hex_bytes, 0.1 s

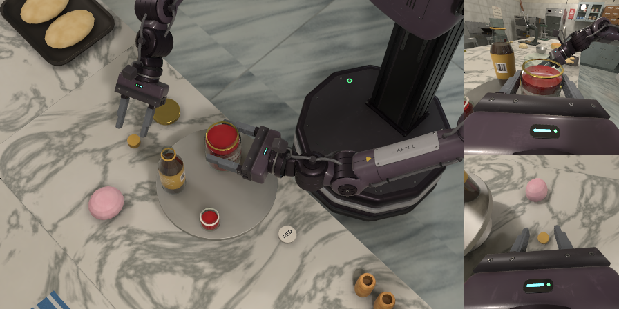R -242 1508 806, -29 67 -69, -92 0 39, 51. L -34 1413 719, -92 9 38, 39 -1 92, 79. Camera 1579, -1 90 44, 100 1 0

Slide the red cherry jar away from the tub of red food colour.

8008008008008008008837EC8038038008008005E8
